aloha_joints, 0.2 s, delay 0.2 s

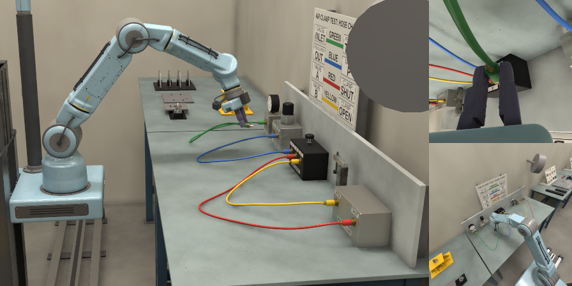R joints 5 30 10 88 -43 55 41, 663 -28 983, 33 -25 -91, 57 82 -1, 13. Torso joints 428. Base. Camera 248 -1956 1519, 15 94 -30, 99 -16 2
[0.083, 0.523, 0.180, 1.532, -0.756, 0.955, 0.711, 0.19, 0.428, 0.000, 0.000, 0.000]

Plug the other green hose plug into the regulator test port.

[0.084, 0.629, 0.331, 1.367, -0.744, 0.952, 0.386, 0.00, 0.429, 0.000, 0.000, 0.000]
